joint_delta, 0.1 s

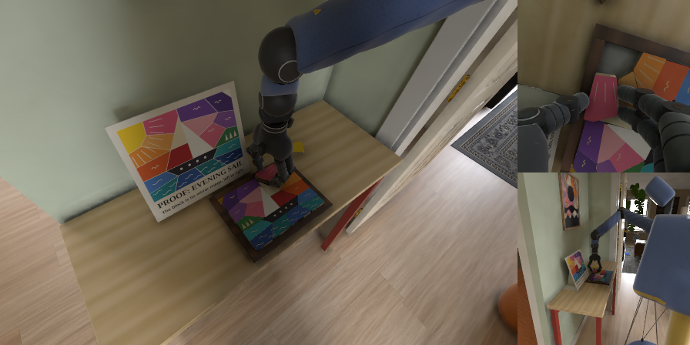R joints 111 26 -123 117 -63 4 -37, 661 -98 47, 3 -4 -100, -82 -57 0, 37, tips 0 -31 177, 15 26 178, -15 30 178. Torso joints 681. Base. Camera 249 84 629, 57 -21 -80, -26 -96 7

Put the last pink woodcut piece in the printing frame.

R500499500500500499501485t500505499i500498500m500495499 B500500500
